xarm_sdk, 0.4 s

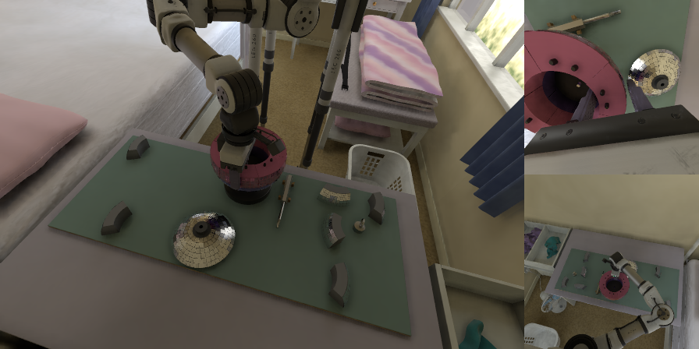R 705 -24 147, 1 0 -100, 100 0 1, 54. Base. Camera 1069 97 604, -64 -12 -76, -26 96 7
arm.set_servo_cartesian([705.4, -24.4, 146.9, 179.7, 0.1, 90.1])
arm.set_gripper_position(416)
base.move(0.0, 0.0, 0.0)

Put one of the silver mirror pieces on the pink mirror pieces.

arm.set_servo_cartesian([705.5, -24.9, 149.5, 179.7, 0.0, 90.1])
arm.set_gripper_position(527)
base.move(0.0, -0.1, 0.0)
